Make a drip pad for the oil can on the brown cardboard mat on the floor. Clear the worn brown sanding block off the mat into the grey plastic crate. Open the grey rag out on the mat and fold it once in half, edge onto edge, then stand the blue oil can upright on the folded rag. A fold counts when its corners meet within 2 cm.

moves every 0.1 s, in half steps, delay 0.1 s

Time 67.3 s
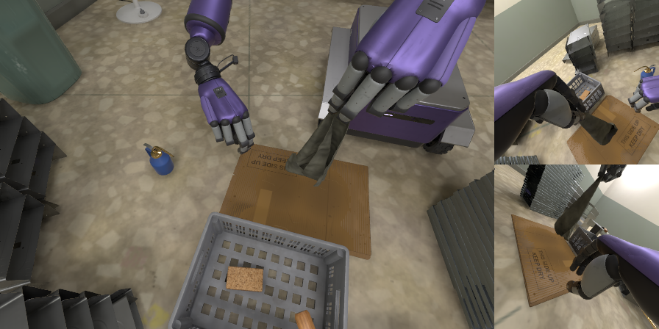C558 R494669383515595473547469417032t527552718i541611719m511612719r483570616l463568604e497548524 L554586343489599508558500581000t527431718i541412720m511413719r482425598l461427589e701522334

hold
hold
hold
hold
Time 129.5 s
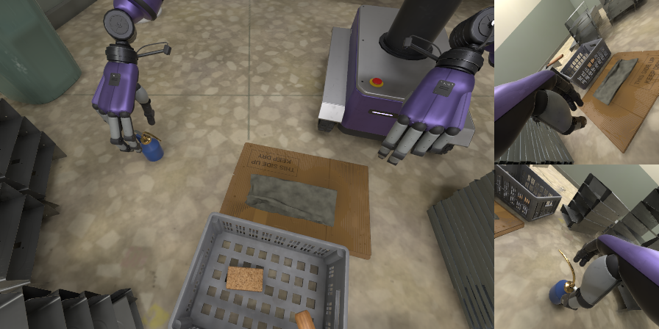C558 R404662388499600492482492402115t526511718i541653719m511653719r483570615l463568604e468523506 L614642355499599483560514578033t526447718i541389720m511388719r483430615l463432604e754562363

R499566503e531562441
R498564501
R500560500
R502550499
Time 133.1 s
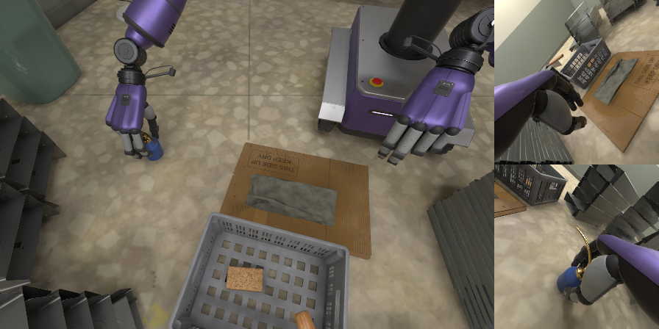C558 R401683392499600495481495402067t527533717i541625719m510627719r483572600l462572591e479541489 L614642355499599483560514578033t526447718i541389720m511388719r483430615l463432604e754562364

Rr499502498l500501499
hold
R501492502r499502498
R501470502
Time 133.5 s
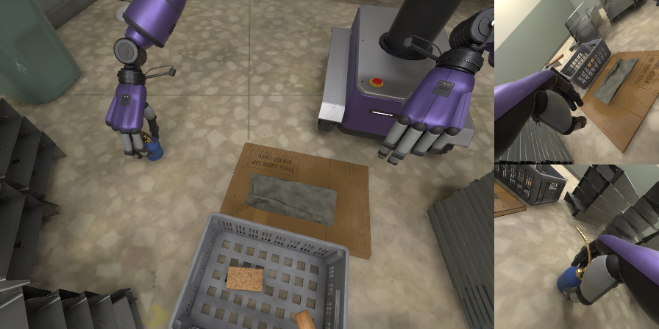C558 R401683392499600495481495402067t527532717i541625719m511627719r482574598l461573589e479541489 L614642355499599483560514578033t526447718i541389720m511388719r483430615l463432604e754562364

R500444500
R507412496e459440550
R521400493e450422553
R549414484e457424542
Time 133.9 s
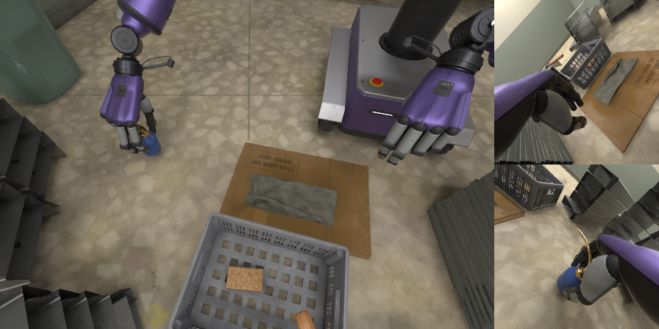C558 R402670391498600495480495402067t527532717i541625719m511627719r482575598l461574589e474533499 L614642355500599483560514578033t526447718i541389720m511388719r483430615l463432604e754562364

R575440474e465436519
R595472470e471452498
R594486468e475464480
R577490471e483480473
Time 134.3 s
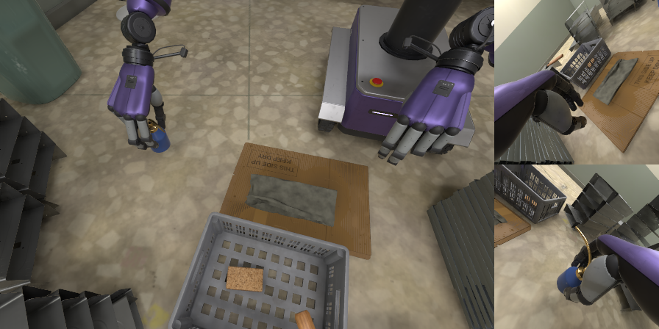C558 R418660386497600495480494402067t527532717i541625719m511627719r482575598l461574589e464514508 L614642355500599483560514578033t526447718i541389720m511388719r483430615l463432604e754562364

R554490477e490494474
R542490481e496502477
R545492482e502514483 L500498500
R554492481501498497500
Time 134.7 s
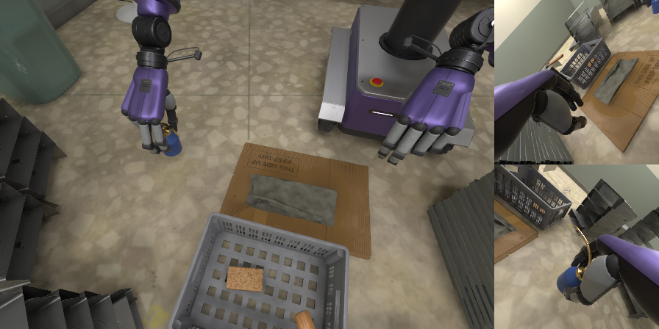C558 R429660381498600495481494402067t527532717i541625719m511627719r482575598l461574589e460506504 L614642355499599483560514578033t526447718i541389720m511388719r483430615l463432604e754562364

R562494484
R566496479
R567494476
R580494471
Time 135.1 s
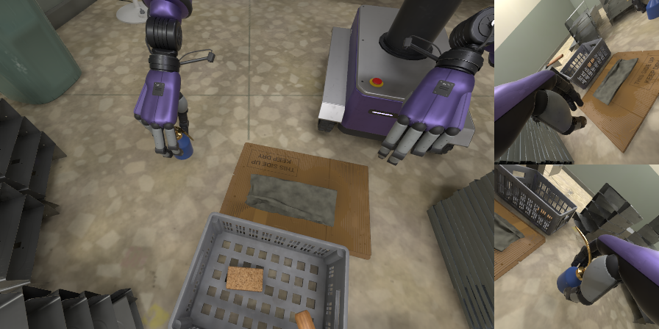C558 R441660377499600496481496402067t527532717i541625719m511627719r482575598l461574589e463512508 L614642355500599483560514578033t526447718i541389720m511388719r483430615l463432604e754562364

R596494467
R605496462
R605496462
R604494460
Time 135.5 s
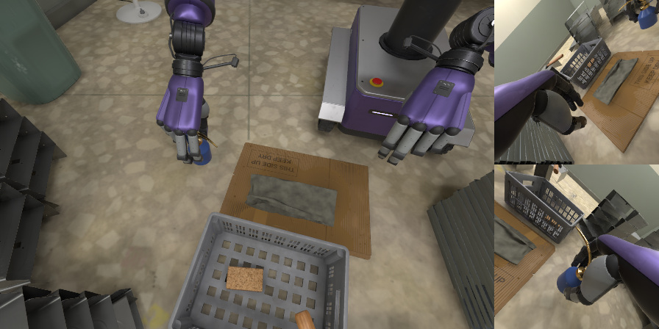C558 R461660370499600495481495402067t527532717i541625719m511627719r482575598l461574589e472526513 L614642355500599483560514578033t526447718i541389720m511388719r483430615l463432604e754562364

R605494462
R605496462
R605496462t499522496
R603496463
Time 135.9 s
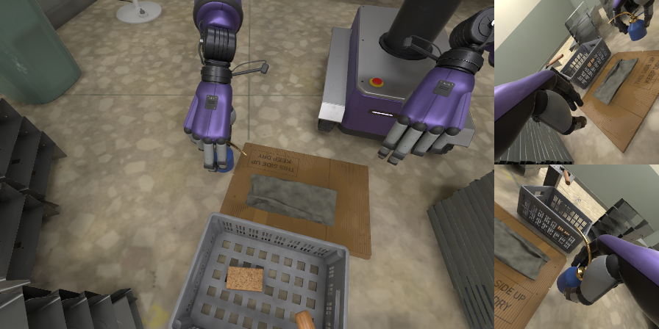C558 R483660362498600496481495402067t527532717i541625719m511627719r482575598l461574589e484541513 L614642355500599483560514578033t526447718i541389720m511388719r483430615l463432604e754562364

R603494463
R603496463
R603496463
R603494463
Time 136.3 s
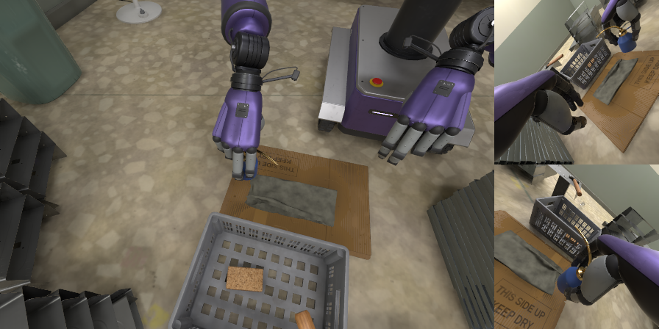C558 R505660354499600496481495402067t525532717i541625719m511627719r482575598l461574589e497554509 L614642355500599483560514578033t526447718i541389720m511388719r483430615l463432604e754562364

R601494464
R601496464
R603496463
R601496464t501522497
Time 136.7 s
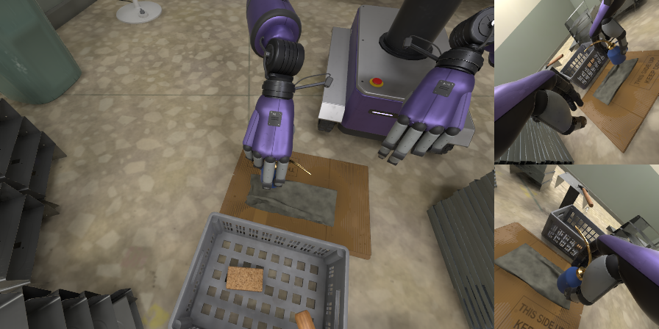C558 R526660346499600496481495402067t525532717i541625719m511627719r482575598l461574589e510565503 L614642355500599483560514578033t526447718i541389720m511388719r483430615l463432604e754562364

R602498466
R594514468
R582530470
R556548482
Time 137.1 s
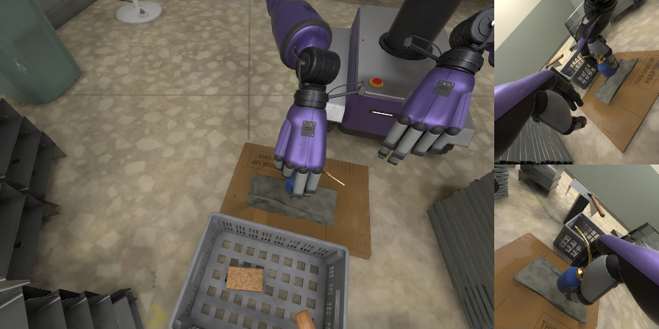C558 R547662339499600496481496402067t525532718i541625719m511627719r482575598l461574589e526574495 L614642355499599483560514578033t526447718i541389720m511388719r483430615l463432604e754562364

R529556491
R509550500
R501538502
R497518502
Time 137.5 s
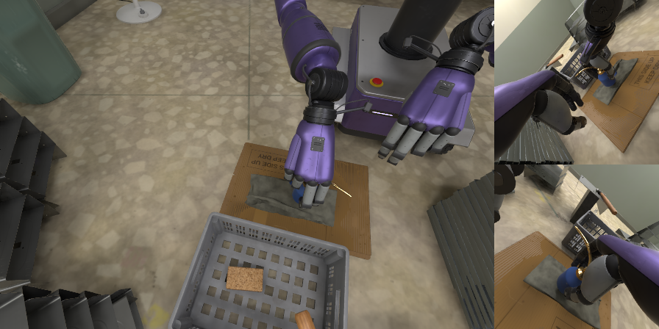C558 R553673337499600496482496402067t526532718i541625719m511627719r482575598l461574589e535578491 L614642355499599483560514578033t526447718i541389720m511388719r483430615l463432604e754562364

hold
Rt502522496
hold
R499498503
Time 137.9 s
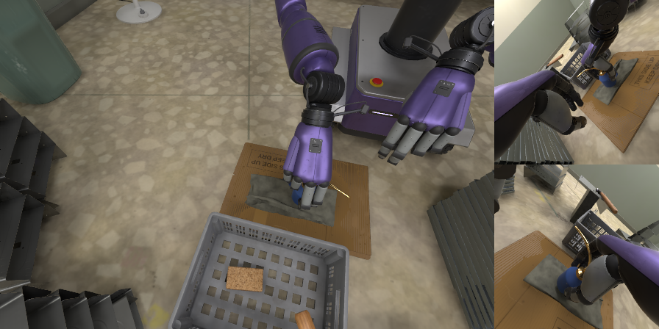C558 R553675337499600495482495402067t526532718i541625719m511627719r482575598l461574589e535578491 L614642355499599483560514578033t526447718i541389720m511388719r483430615l463432604e754562364

hold
R498498501
hold
hold
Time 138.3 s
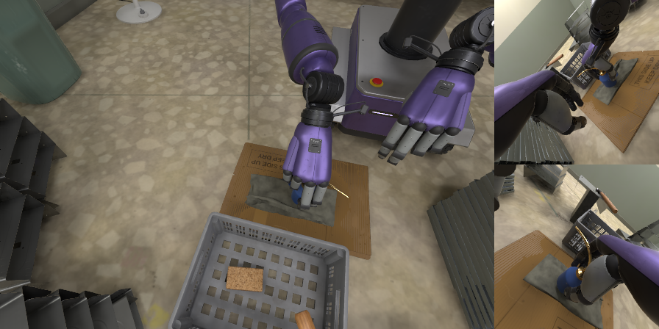C558 R553676337499600495482495402067t526532718i541625719m511627719r482575598l461574589e535578492 L614642355499599483560514578033t526447718i541389720m511388719r483430615l463432604e754562364

hold
R500498500
R500502500
R500506500
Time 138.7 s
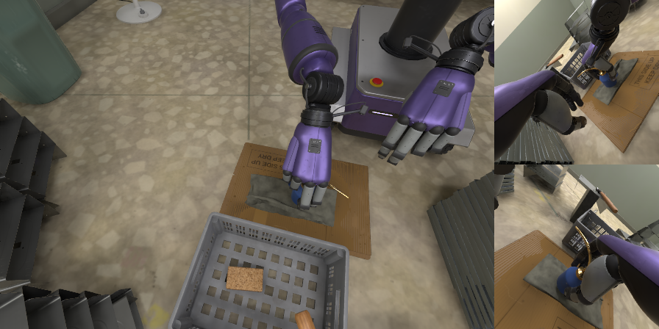C558 R553676337499600495482495402067t526532718i541625719m511627719r482575598l461574589e535578491 L614642355499599483560514578033t526447718i541389720m511388719r483430615l463432604e754562364

R500508500
R500506500
R500506500
R499506498
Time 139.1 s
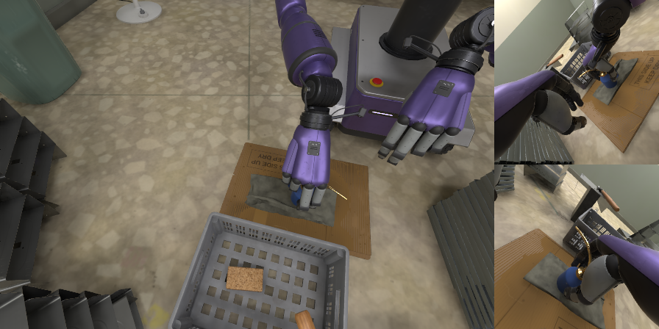C558 R552678337499600495482495402067t526532718i541625719m511627719r482575598l461574589e536578491 L614642355499599483560514578033t526447718i541389720m511388719r483430615l463432604e754562364

R500508500e498502485
R500506500e499502487
R500506500e502502487
Re502502487
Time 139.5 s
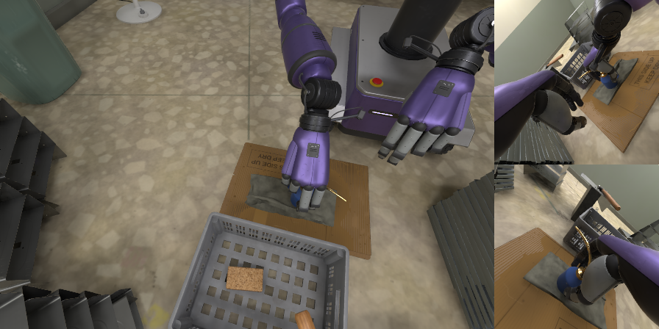C558 R552680336499600495482495402067t526532718i541625719m511627719r482575598l461574589e536578490 L614642355499599483560514578033t526447718i541389720m511388719r483430615l463432604e754562364

R499496503
hold
hold
R500496500
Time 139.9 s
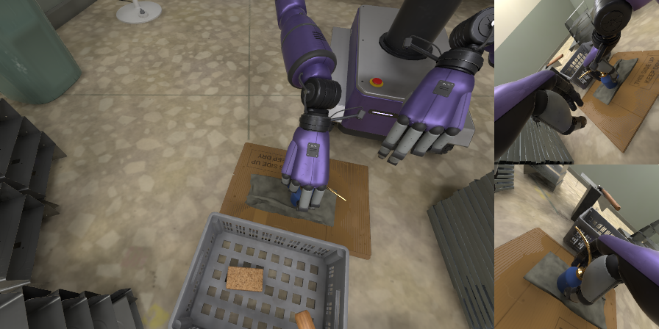C558 R552680336499600495482495402067t526532718i541624719m511627719r482575598l461574589e536578490 L614642355499599483560514578033t526447718i541389720m511388719r483430615l463432604e754562364

hold
hold
R500498500t501515498i499494499m500492498
Rt500503500i500499500m500498500
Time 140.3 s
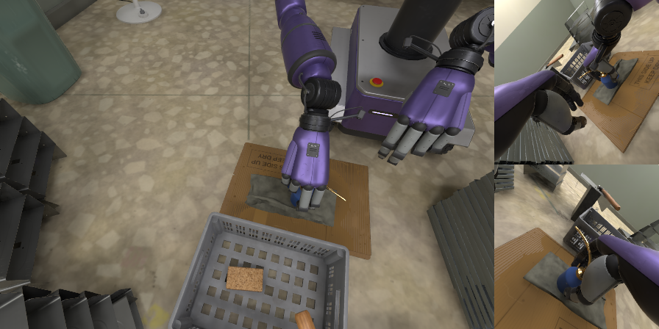C558 R552680336499600495482495402067t526532718i541624719m511627719r482575598l461574589e536578490 L614642355499599483560514578033t526447718i541389720m511388719r483430615l463432604e754562363

Rt500499500i500501500m500501500l500500501
Rt500498500i500502500m500503500l500500501
Rt500497500i500504500m500504500l501500500
Rt500496500i500507500m500506500r500499502l501499501
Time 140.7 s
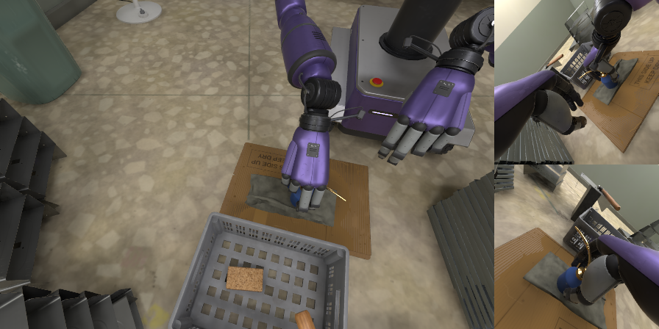C558 R552680336499600495482495402072t526530718i541626719m511629719r482575598l461574589e536578490 L614642355499599483560514578033t526447718i541389720m511388719r483430615l463432604e754562363

Rt500488500i500515500m500515500r500497507l501497506
Rt500485500i500520501m500518500r500498506l502496509
Rt500489500r500498511l501498505
Ri500508500l502497506
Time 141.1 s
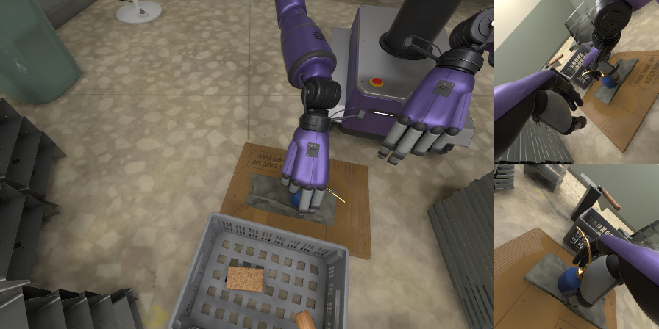C558 R552680336499600495482495402103t526516718i541646720m511647719r482572604l462570596e536578490 L614642355499599483560514578033t526447718i541389720m511388719r483430615l463432604e754562363

Rr500499508l502498505
hold
Rr500500504l501500503
Rl500501502
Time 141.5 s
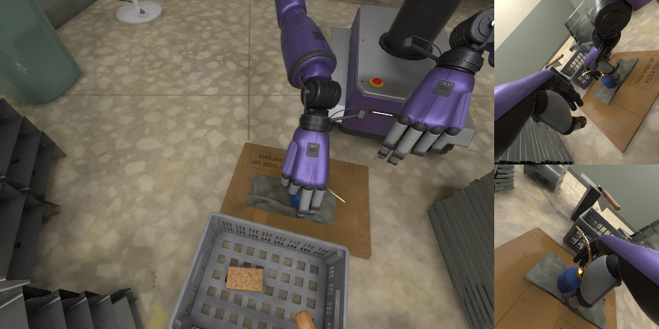C558 R552680336499600495482495402110t526514718i541650719m511650719r482571614l463567602e536578490 L614642355499599483560514578033t526447718i541389720m511388719r483430615l463432604e754562364

Rl500501502
hold
Rr500499500
hold
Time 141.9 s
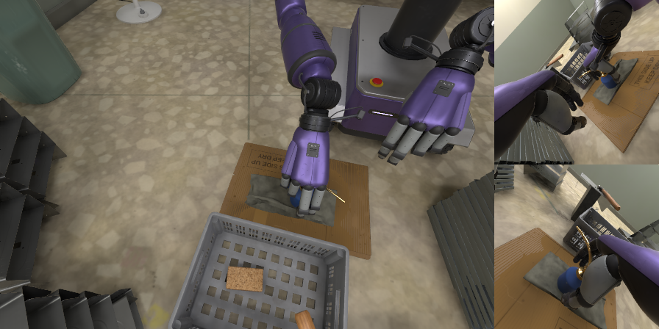C558 R552680336499600495482495402110t526514718i541650719m511650719r482571616l463568604e536578490 L614642355499599483560514578033t526447718i541389720m511388719r483430615l463432604e754562364

hold
hold
hold
hold
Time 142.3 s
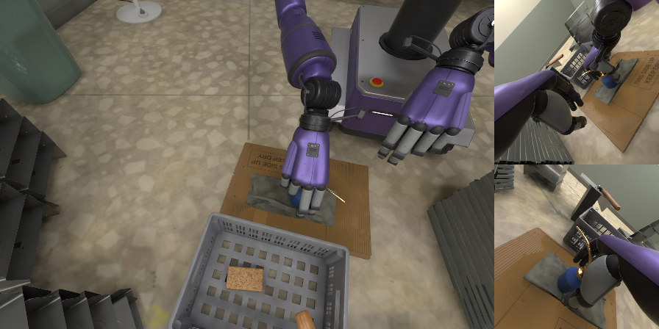C558 R552680336499600495482495402110t526514718i541650719m511650719r483570616l463568604e536578490 L614642355499599483560514578033t526447718i541389720m511388719r483430615l463432604e754562364

R501492502
R501468502
R500440500
R499416498
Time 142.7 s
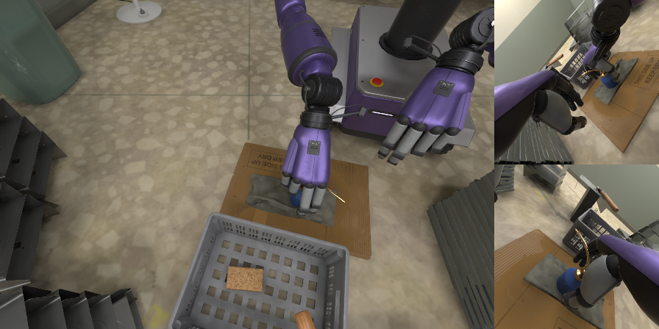C558 R552676337499600494482494402110t526514718i541650719m511650719r483570616l463568604e535578491 L614642355500599483560514578033t526447718i541389720m511388719r483430615l463432604e754562364

R500404500
R501396502
R499394503
R496394505e465488483
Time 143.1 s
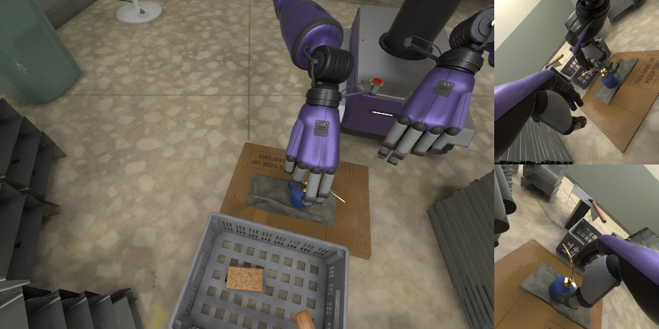C558 R552655336499600493481493402110t526514718i541650719m511650719r483570616l463568604e532576494 L614642355500599483560514578033t526447718i541389720m511388719r483430615l463432604e754562363

R484402513e458484487
R462418530e447478504
R440442549e437470526
R427466562e430460543
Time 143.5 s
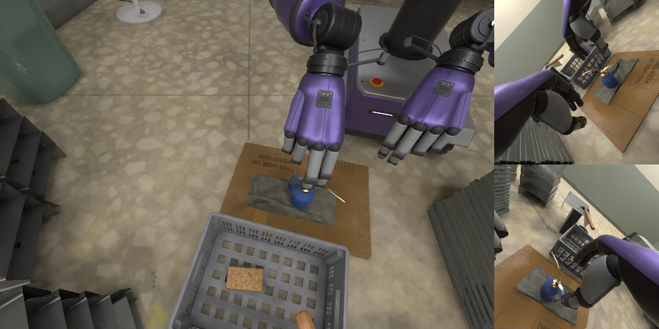C558 R547636341498600493481493402110t526514718i541650719m511650719r483570616l463568604e524573497 L614642355500599483560514578033t526447718i541389720m511388719r483430615l463432604e754562364

R420480565e431454552
R416486567e434450555
R415488570e436446554
R415488570e438442553
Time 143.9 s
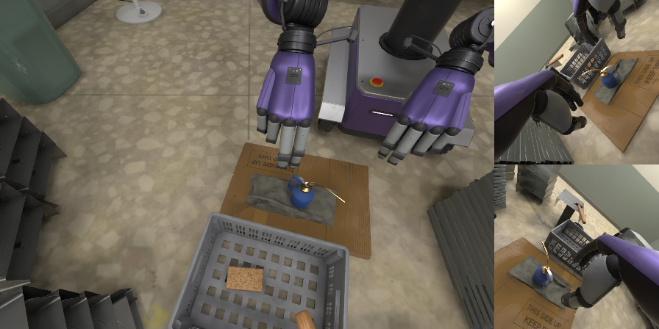C558 R530631355499600493482493402110t526514718i541650719m511650719r483570616l463568604e510563511 L614642355500599483560514578033t526447718i541389720m511388719r483430615l463432604e754562363

R416488567e441438551
R420488565e446438546
R425488563e451440539
R434492555e459448530
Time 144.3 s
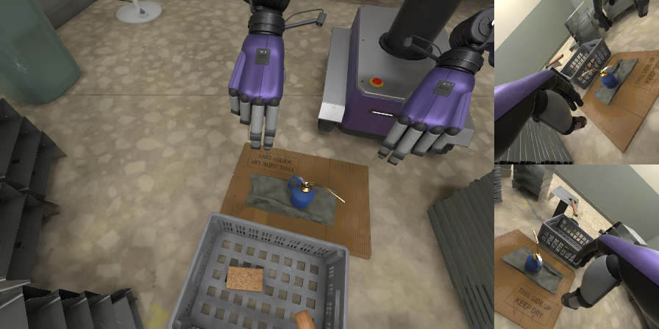C558 R513628369500600493482493402110t526514718i541650719m511650719r483570616l463568604e498548526 L614642355500599483560514578033t526447718i541389720m511388719r483430615l463432604e754562363

R445492545e467456519
R458492535504502503500e474468507
R471496526
R484498513
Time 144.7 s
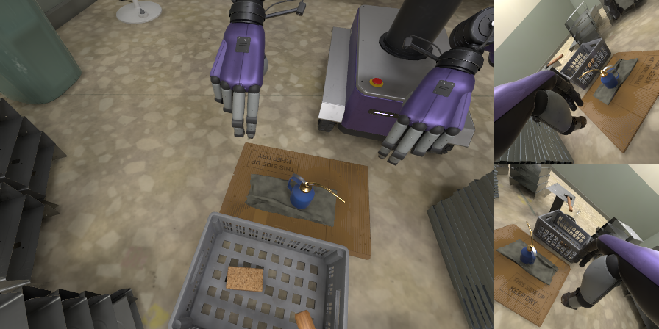C558 R503627377500600493482493402110t526514718i541650719m511650719r483570616l463568604e491536535 L614642355500599483560514578033t526447718i541389720m511388719r483430615l463432604e754562363

hold
hold
R501498502
hold
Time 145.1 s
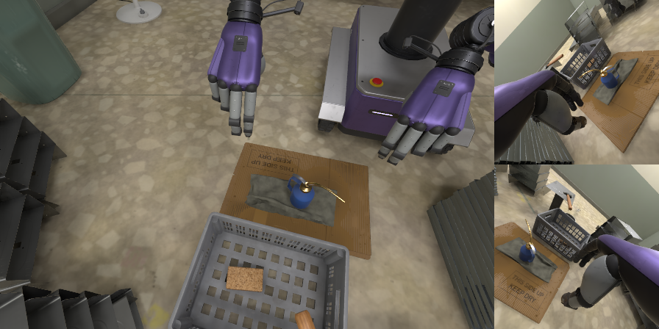C558 R501627378499600494482494402110t526514718i541650719m511650719r483570616l463568604e490534536 L614642355499599483560514578033t526447718i541389720m511388719r483430615l463432604e754562364

hold
hold
hold
hold
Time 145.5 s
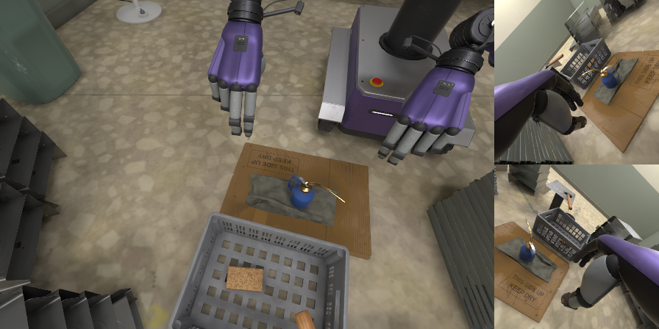C558 R502627378499600495482495402110t526514718i541650719m511650719r483570616l463568604e490535536 L614642355499599483560514578033t526447718i541389720m511388719r483430615l463432604e754562364

hold
hold
hold
hold
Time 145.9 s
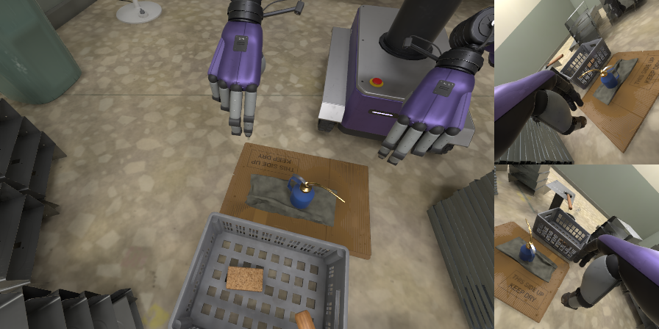C558 R502627378499600495482495402110t526514718i541650719m511650719r483570616l463568604e490535536 L614642355499599483560514578033t526447718i541389720m511388719r483430615l463432604e754562364

hold
hold
hold
hold
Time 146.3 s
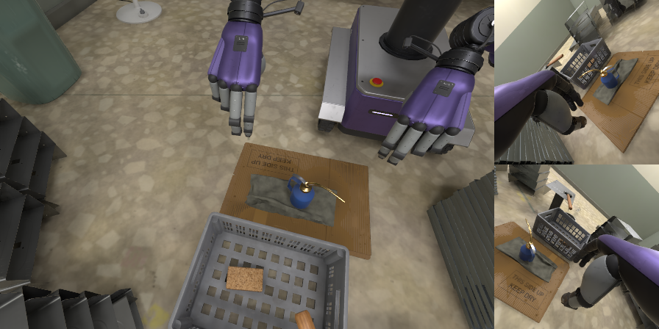C558 R501627378499600495482495402110t526514718i541650719m511650719r483570616l463568604e490535536 L614642355499599483560514578033t526447718i541389720m511388719r483430615l463432604e754562364

hold
hold
hold
hold
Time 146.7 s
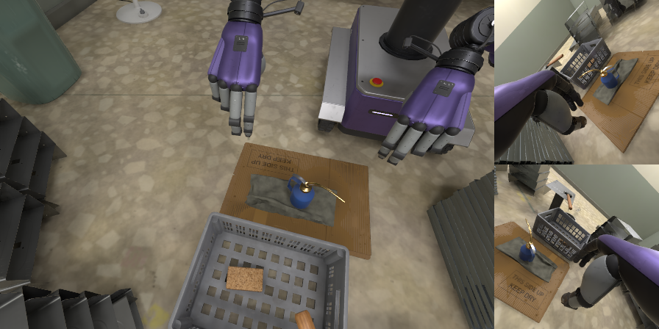C558 R501627378499600495482495402110t526514718i541650719m511650719r483570616l463568604e490535536 L614642355499599483560514578033t526447718i541389720m511388719r483430615l463432604e754562364

done
